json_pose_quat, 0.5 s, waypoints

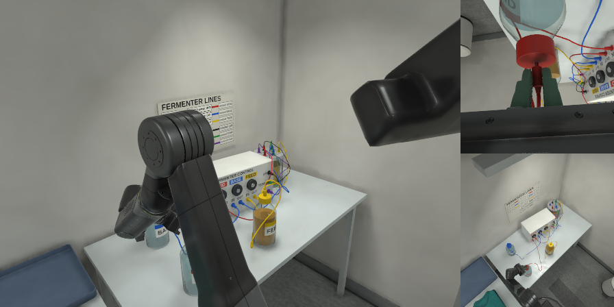R 516 -167 1006, -6 -70 -71, 100 -10 1, 12. Base. Camera -147 254 1537, 69 -64 -33, -68 -73 -3
{"arm": {"position": [0.516, -0.167, 1.006], "rotation": [0.257, 0.686, 0.621, -0.277], "gripper": 0.012}, "base": [0.000, 0.000, 0.000]}

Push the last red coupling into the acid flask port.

{"arm": {"position": [0.515, -0.167, 0.999], "rotation": [0.255, 0.687, 0.622, -0.278], "gripper": 0.000}}
